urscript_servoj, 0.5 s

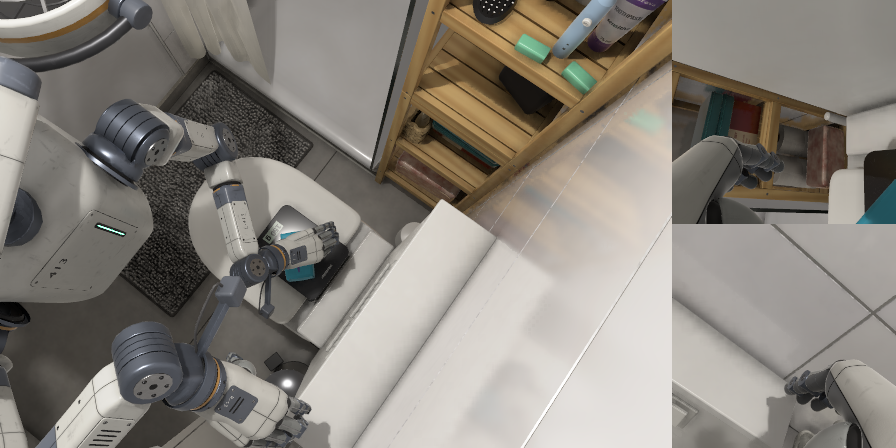R joints 118 14 -77 89 -99 101 -107, 443 22 1126, 0 0 -100, 100 0 0, 96, tips 15 -12 123, 21 106 124, 4 106 125, -13 107 122, -28 104 102. L joints -2 21 -35 105 -30 -103 64, 314 244 649, -26 36 -89, -76 -65 -5, 96, tips 15 11 124, 21 -104 124, 4 -105 125, -13 -105 121, -28 -104 103. Torso joints 497. Camera 456 157 1840, -10 13 -99, 81 59 0
servoj([2.0664, 0.2467, -1.3372, 1.5568, -1.7215, 1.7642, -1.8622]) # right
rq_move(0) # right
set_thumb([0.015, -0.012, 0.123]) # right
set_index([0.021, 0.106, 0.124]) # right
set_middle([0.004, 0.106, 0.125]) # right
set_ring([-0.013, 0.107, 0.122]) # right
set_little([-0.028, 0.104, 0.102]) # right
servoj([-0.0383, 0.3591, -0.6092, 1.8301, -0.5225, -1.8021, 1.1151]) # left
rq_move(0) # left
set_thumb([0.015, 0.011, 0.124]) # left
set_index([0.021, -0.104, 0.124]) # left
set_middle([0.004, -0.105, 0.125]) # left
set_ring([-0.013, -0.105, 0.121]) # left
set_little([-0.028, -0.104, 0.103]) # left
set_torso([0.497])

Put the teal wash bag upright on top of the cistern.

servoj([-0.0714, 0.2480, -0.6577, 1.6488, -0.6083, -1.6887, 1.3109]) # left
set_little([-0.029, -0.103, 0.103]) # left
